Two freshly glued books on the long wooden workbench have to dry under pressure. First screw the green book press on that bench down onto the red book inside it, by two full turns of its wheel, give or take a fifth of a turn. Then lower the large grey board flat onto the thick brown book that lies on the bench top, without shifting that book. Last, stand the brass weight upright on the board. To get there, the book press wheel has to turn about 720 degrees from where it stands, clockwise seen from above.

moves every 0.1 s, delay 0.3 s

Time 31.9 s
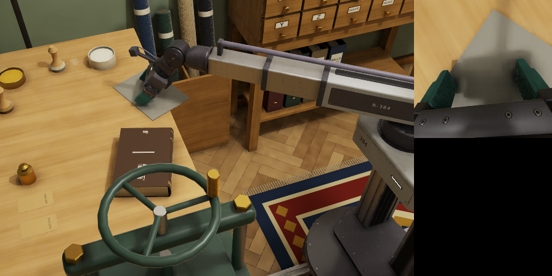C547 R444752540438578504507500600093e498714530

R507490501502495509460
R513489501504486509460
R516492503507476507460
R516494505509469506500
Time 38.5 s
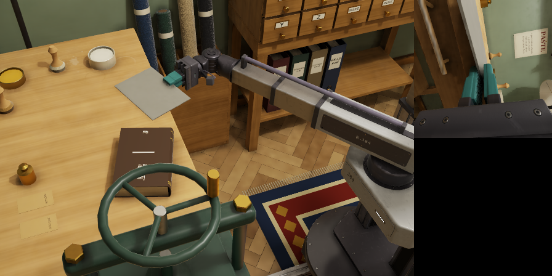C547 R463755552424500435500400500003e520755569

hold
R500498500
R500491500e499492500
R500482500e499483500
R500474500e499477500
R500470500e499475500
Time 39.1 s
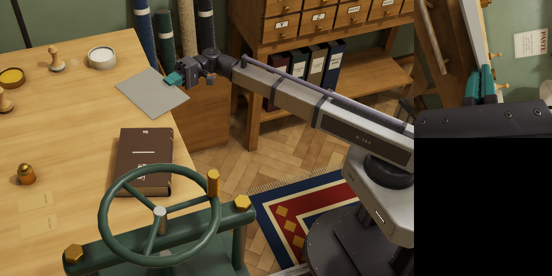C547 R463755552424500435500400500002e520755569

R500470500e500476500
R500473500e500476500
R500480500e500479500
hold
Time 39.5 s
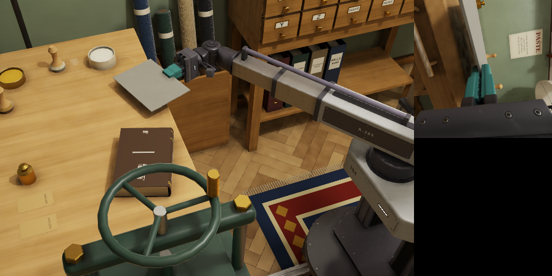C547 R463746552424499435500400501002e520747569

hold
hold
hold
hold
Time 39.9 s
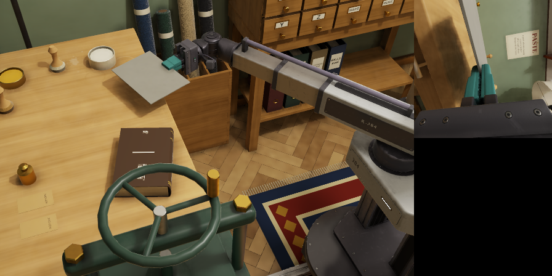C547 R463739552424500435500400500002e520739569

R501499491500502501500
R502499480500505501500
R504499465500508500500
R505500457499510500500
R505500450500511500500
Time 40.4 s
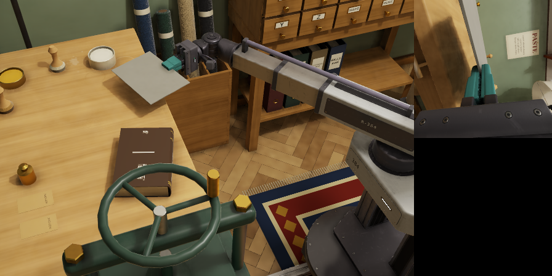C547 R463739552423500436500400500002e520739568

R506500448500512500500
R506500448500512500500
R506500447500512501500
R506500447500512501500
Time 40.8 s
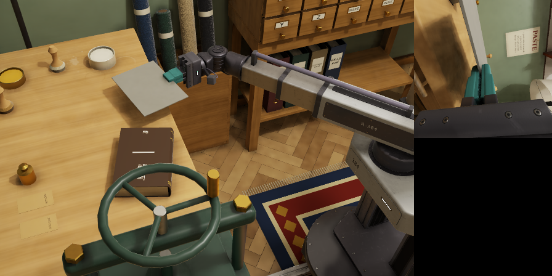C547 R464739536416500446500400500002e527739549

R507500447500512500500
R507499448500512500500
R506499447500512500500
R506499447500512500500
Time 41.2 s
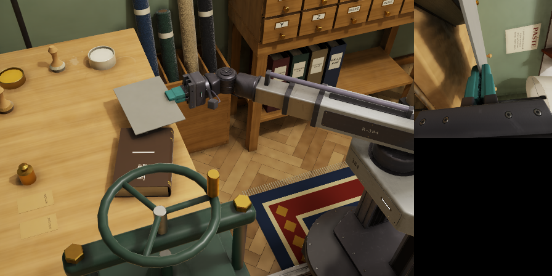C547 R466739515408500461500400500002e534740525

R507499448500511500500
R507499448500511500500
R506500449500511500500
R505500453500510499500
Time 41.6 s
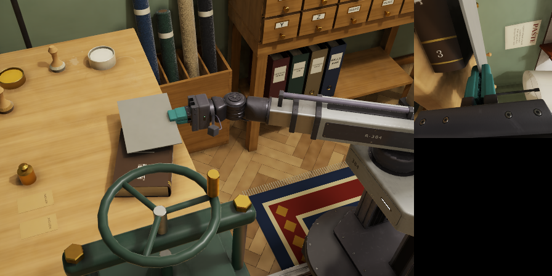C547 R468739494403500478501400500002e540739501

R505500459500509499500
R504501471500506499500
R503502482500503499500
R501503492500501499500
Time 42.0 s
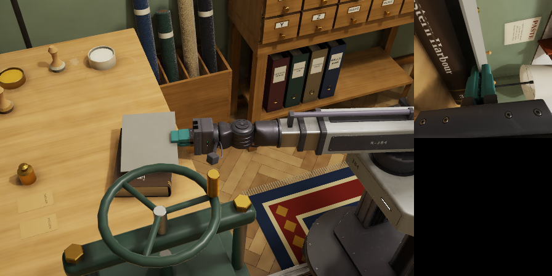C547 R471739474400500493500400500002e544739479

R500503496500500498500
R500504498500500498500
R500504500500500498500
R500503500
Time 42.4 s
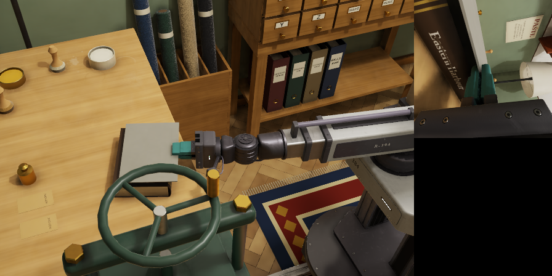C547 R472740466400502499498400500002e545739470

R500503500500500499500
R500502500500500499500
hold
hold
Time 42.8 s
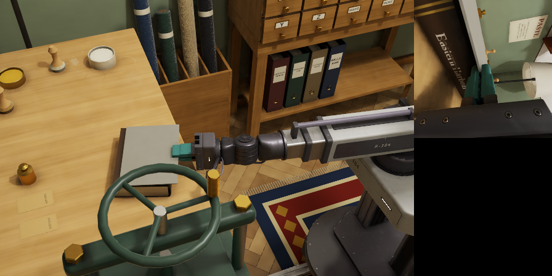C547 R472741465400505499495400500002e545739470

hold
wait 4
R500499500500501500528
hold
hold
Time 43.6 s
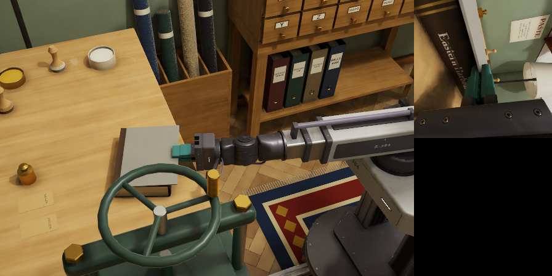C547 R472742465400505499495400500002e545739470

R500500501
hold
hold
hold
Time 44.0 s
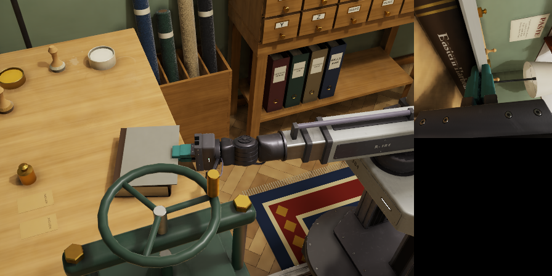C547 R472742465400505500495400500004e545739469

hold
R503500500
R508500500
R512500500
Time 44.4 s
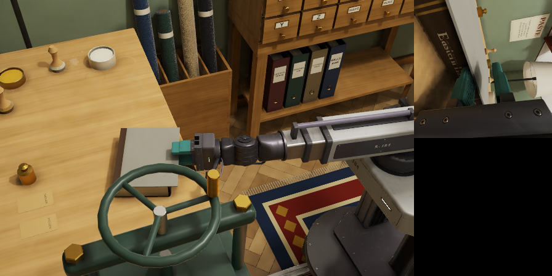C547 R472742466400505500495400500030e545739470

R513500500
R510500500
hold
hold
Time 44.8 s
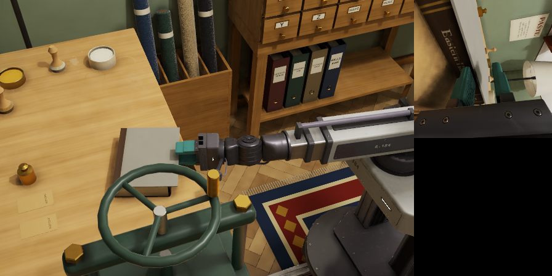C547 R475742466400505500495400500030e548739470

R500500500500500500478
hold
hold
hold
hold
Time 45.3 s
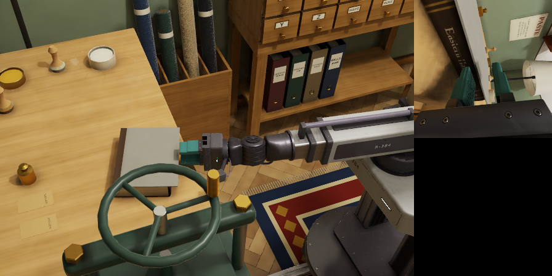C547 R477742465400505500495400500030e550739470

hold
R499500500
R494500500
R488500500
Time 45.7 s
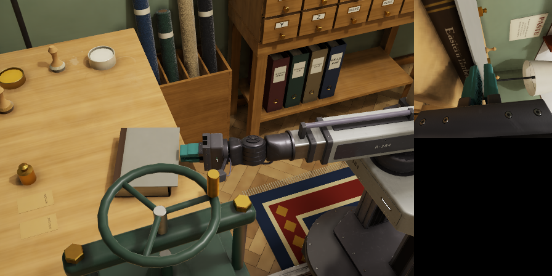C547 R477742465400505500495400500006e551739470

R484500500
R484500500
R490500500
R497500500
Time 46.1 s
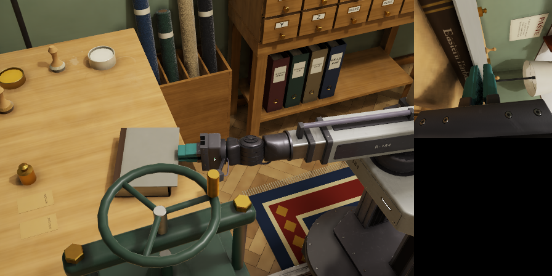C547 R475742465400505500495400500006e548739470

R505500500
R510500500
R514500500
R514500500
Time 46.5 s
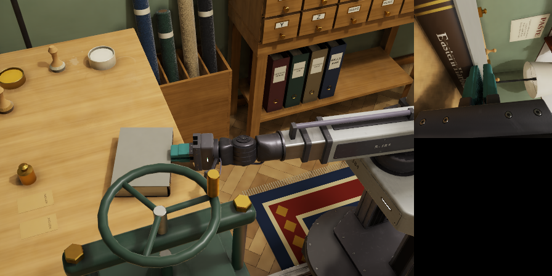C547 R471742465400505500495400500006e544739469

R509500500
hold
R500500500
hold
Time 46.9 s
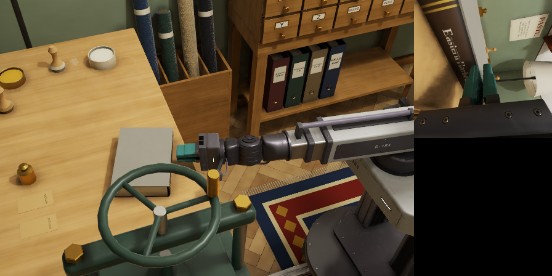C547 R476742465400505500495400500006e549739470

hold
R500498500
R500493500e500492501
R500484500e500484501
R500476500e500478501
R500470500e500475501
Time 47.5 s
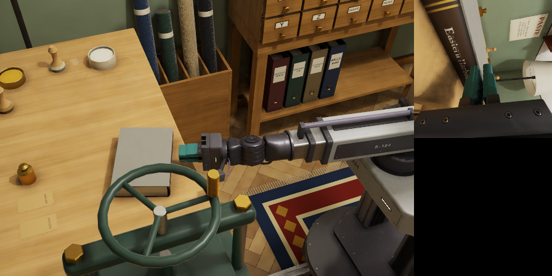C547 R476742465400505500495400500006e550739470

R500470500e500475501
R500471500e500476501
R500472500e500476501
R500473500e500476501
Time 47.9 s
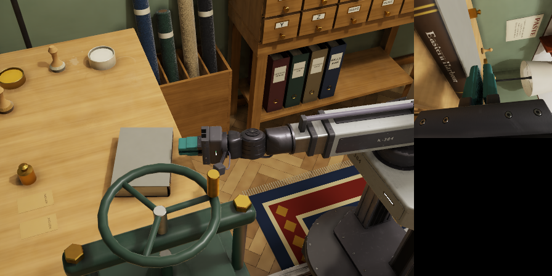C547 R476734465400505500495400500006e550732470

R500473500e500476501
R500476500e500476500
R500483500e500479500
R500491500e500488500
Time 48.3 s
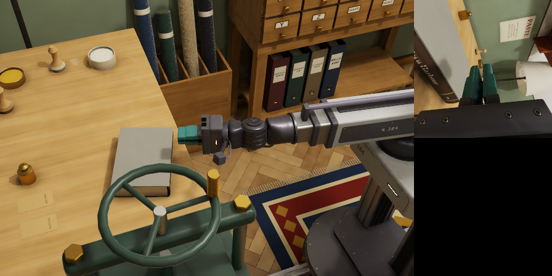C547 R476723465400504500496400500006e550722470

hold
hold
B502500500
B511500500
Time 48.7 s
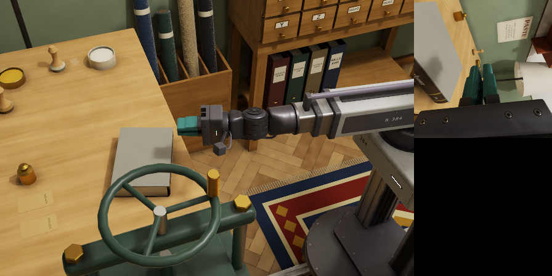C547 R476716465400505500495400500006e550714470

B526500500
B541499500
B550499500
B549500500
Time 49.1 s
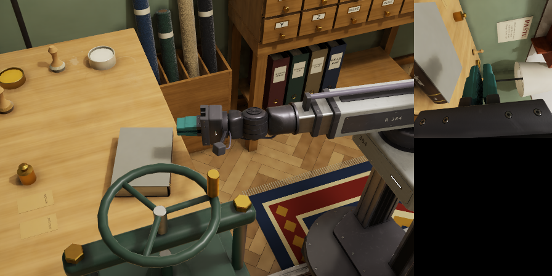C547 R476716465400505500495400500006e548714469

B538500500
B521499501
hold
hold
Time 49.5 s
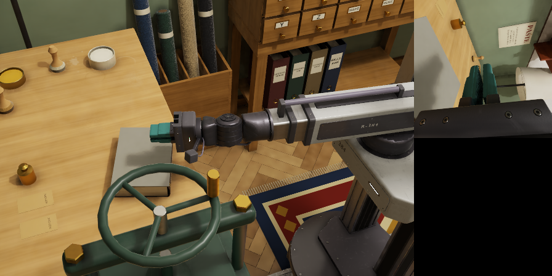C547 R457717459400505500495400500006e531714463

hold
hold
hold
R499499500500500500540
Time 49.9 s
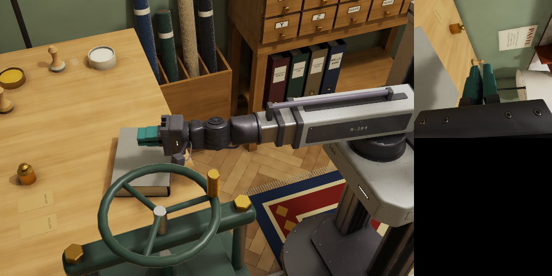C547 R453716457400505500495400500006e526714461

R494497499503499502540
R485494497504497503540
R468493493502494504540
R453494489497490503540
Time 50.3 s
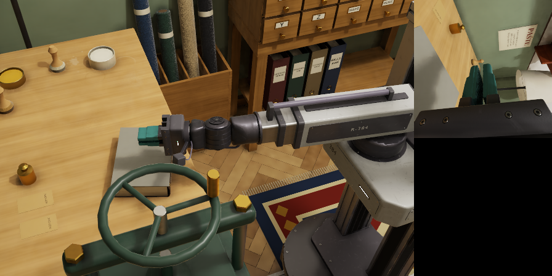C547 R452716457400505500495400500006e526714461

R446497486489488501538
R446499484482487498500
R447502485480487495500
R447507485482487492500
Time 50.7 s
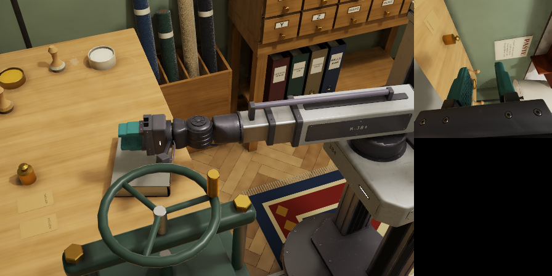C547 R439714454400500490500400499042e515714462

R453511487481489489500
R462513491478492485500
R469515495475495482500
R472517497475498480500
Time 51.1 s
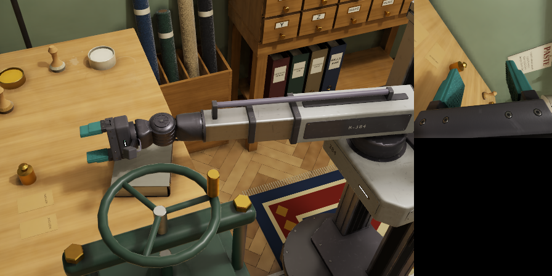C547 R418715448404503473490403524066e492714463

R472519499476501479500
R472521501476504478500
R473522505477507477500
R473523507477509476500
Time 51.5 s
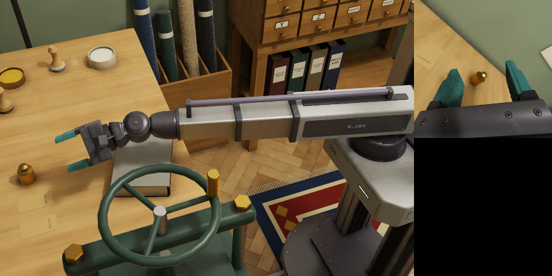C547 R405721446408516465467421552066e477714465

R474523511477512476500
R474523513478515477500
R475522515480518478500
R477520515482519480500
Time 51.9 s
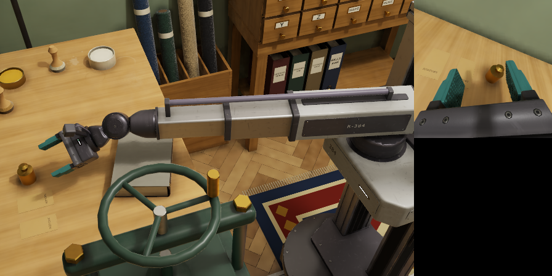C547 R394730448412533466454455576066e464714466

R481516515485518484500
R486512512489514489500
R492507508494509493500
hold
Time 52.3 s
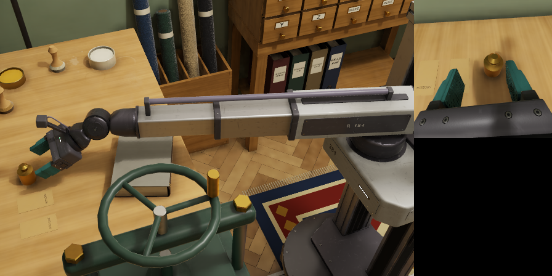C547 R384738454417549475466490594066e451714467

hold
hold
hold
R497503499500500498500
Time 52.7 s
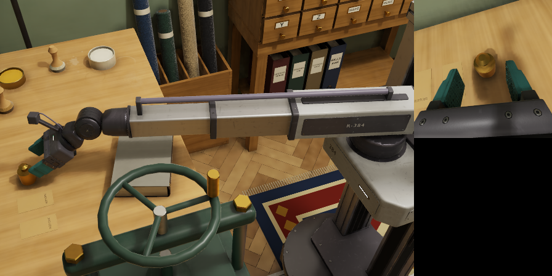C547 R381740456418554480476500597066e446714468

R493507498501500495500
R489511497502500492500
R488513497503500491500
R487514497502500490500
R487514497502500490500
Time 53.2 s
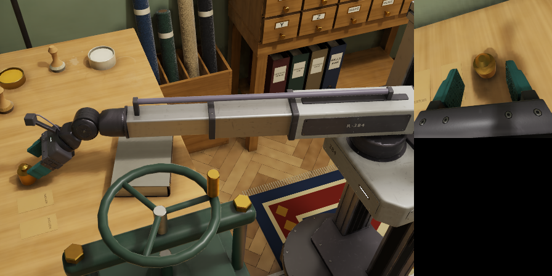C547 R380742456421558480476500597066e444714467

R487513497503500490500
R487513497503500490500
R489511497502500491500
R491508498501500493500
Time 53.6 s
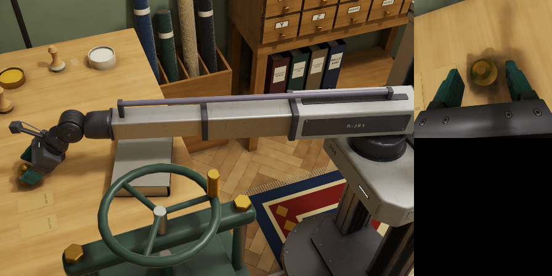C547 R375747455429568482476500597066e435714465

R496504499501500496500
R499502500
hold
R500500500500500500460
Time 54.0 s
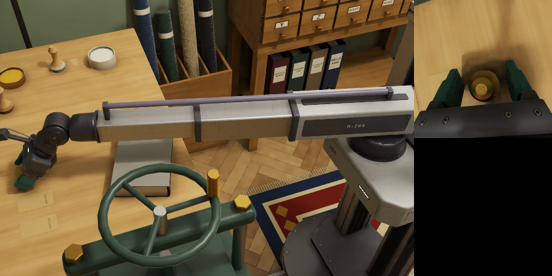C547 R370751454437576484476500597066e427714463

R500500500500500500460
R500500500500500500460
R500500500500500500460
R500500500500500500460
R500500500500500500460
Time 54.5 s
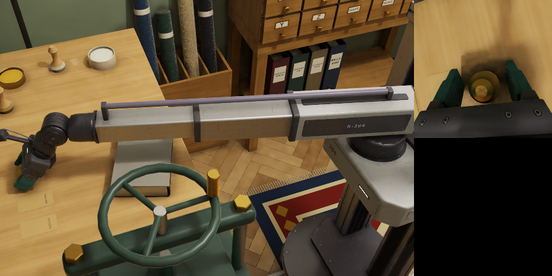C547 R371751454438577485476500597062e426714463

R500500500500500500490
R500500500500500500490
R500500500500500500490
hold
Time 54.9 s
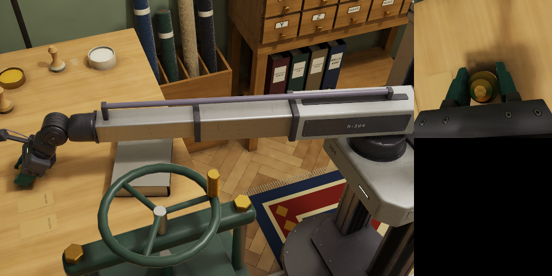C547 R371751454438577485476500597040e426714463

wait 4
R500498500
R500491500e500491500
R500482500e500483500
R501473500e501477500
R501469501e504475501
R501468501e504475501
R501471500e502476500
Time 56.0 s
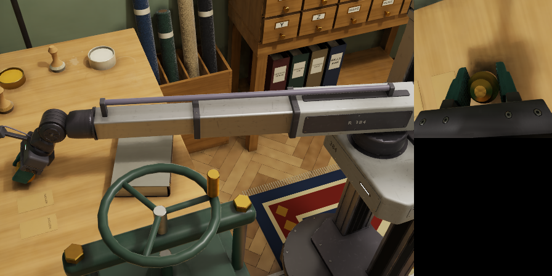C547 R370747454438577485476500597040e426711463

R501477500e498476499
R500486500
hold
hold
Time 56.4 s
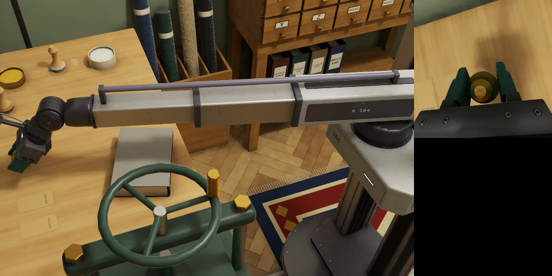C547 R370736454437576484476500597040e426701463

hold
hold
R510500501
R521500503
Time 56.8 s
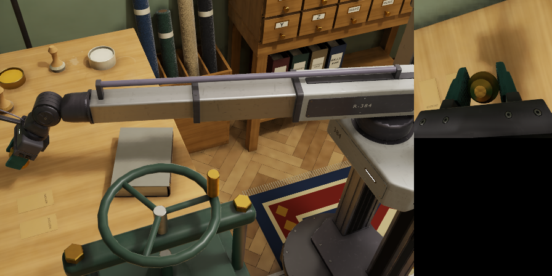C547 R370734454438577485476500597040e426697463

R537499505500501500500
R548499507
R555500507500501500500
R559500508500501500500
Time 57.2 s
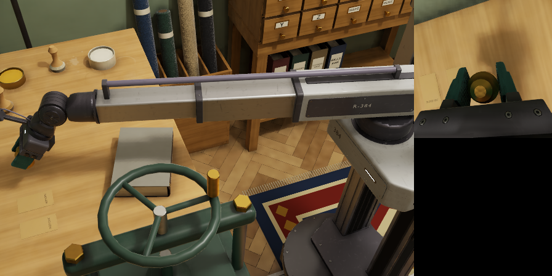C547 R375734455438577485476500597040e429697464

R559500508
R560500509500501500500
R560500508500501500500
R560500508500501500500
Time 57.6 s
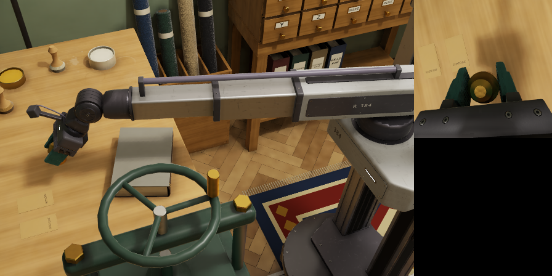C547 R397734458437577486478500598040e450697466

R559500508500501500500
R559501508
R558501508500501500500
R554500508
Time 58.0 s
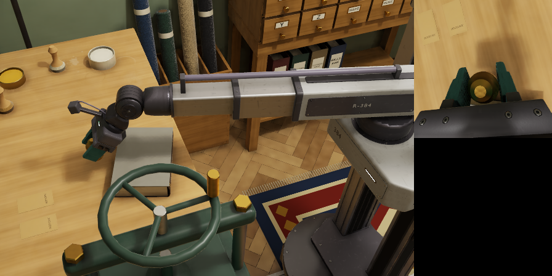C547 R421734461437577487479500598040e474697468

R542500506500501499500
R530500505
R516500502
hold
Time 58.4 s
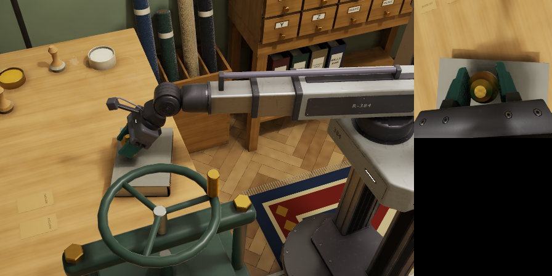C547 R443734464437576487480500598040e496697471

R501500500
hold
hold
hold
hold
